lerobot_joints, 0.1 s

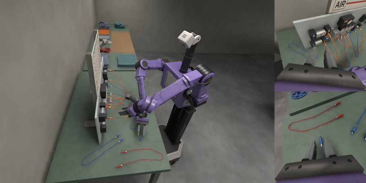R joints 107 -10 52 86 47 15 70, 469 239 43, 30 68 -67, 92 -40 0, 28. L joints 161 10 -5 97 -146 50 -99, 608 212 302, 51 -54 -67, -73 -69 0, 28. Torso joints 743. Base. Camera 771 780 954, -31 -71 -64, -94 33 8
{"right_j1.pos": 107.4, "right_j2.pos": -10.4, "right_j3.pos": 52.4, "right_j4.pos": 86.2, "right_j5.pos": 47.4, "right_j6.pos": 15.0, "right_j7.pos": 70.3, "right_grip.pos": 30, "left_j1.pos": 160.9, "left_j2.pos": 10.3, "left_j3.pos": -4.6, "left_j4.pos": 97.2, "left_j5.pos": -146.0, "left_j6.pos": 50.3, "left_j7.pos": -99.4, "left_grip.pos": 30, "t1.pos": 743.3, "forward.pos": 0.0, "left.pos": 0.0, "turn_left.pos": 0.0}

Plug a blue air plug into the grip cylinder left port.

{"right_j1.pos": 104.1, "right_j2.pos": -14.0, "right_j3.pos": 50.7, "right_j4.pos": 80.2, "right_j5.pos": 48.6, "right_j6.pos": 13.3, "right_j7.pos": 69.7, "right_grip.pos": 30, "left_j1.pos": 160.9, "left_j2.pos": 10.3, "left_j3.pos": -4.5, "left_j4.pos": 97.3, "left_j5.pos": -146.0, "left_j6.pos": 50.3, "left_j7.pos": -99.4, "left_grip.pos": 30, "t1.pos": 743.3, "forward.pos": 0.2, "left.pos": 0.0, "turn_left.pos": 0.0}
